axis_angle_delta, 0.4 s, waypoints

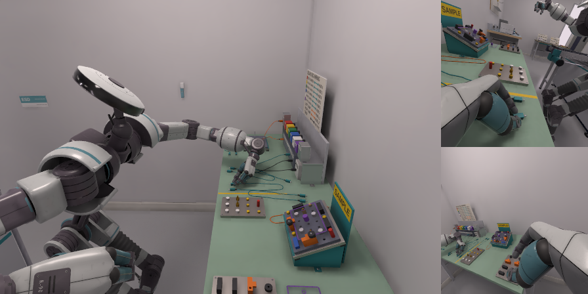R 397 -534 407, -6 70 -71, 97 21 13, 13, tips 22 34 153, 23 81 155, 8 54 93. L 528 417 18, -65 -19 -74, -32 95 5, 0, tips 23 -45 153, 24 -73 154, 9 -54 80. Base. Camera 653 -847 786, -15 91 -40, 99 14 -4

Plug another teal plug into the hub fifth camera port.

right position: 0.0 0.0 0.0; gripper: 1.3; thumb: 0.0 0.0 0.0; index: 0.0 0.0 0.0; middle: 0.0 0.0 0.0
left position: 0.3 0.3 3.4; rotation: -0.01 0.02 1.00 1.8; thumb: 0.0 -0.9 -0.3; index: 0.1 0.8 -0.2; middle: 0.0 -0.2 -0.1
base: 0.0 0.0 0.0
